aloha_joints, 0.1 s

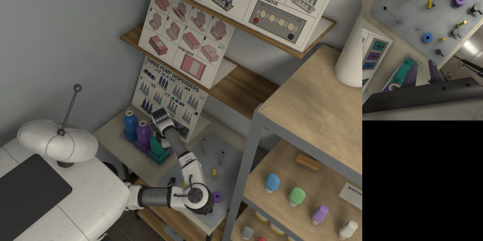R joints 65 103 -75 133 -78 94 -71, 596 4 187, 12 -9 -99, -63 -77 -1, 30. Torso joints 592. Base. Camera 5 -603 1423, 46 43 -78, 67 -74 -1
[1.141, 1.805, -1.301, 2.327, -1.362, 1.643, -1.241, 0.27, 0.592, 0.000, 0.000, 0.000]

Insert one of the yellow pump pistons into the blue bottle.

[1.279, 1.725, -1.351, 2.338, -1.389, 1.635, -1.370, 0.27, 0.592, 0.000, 0.000, 0.000]
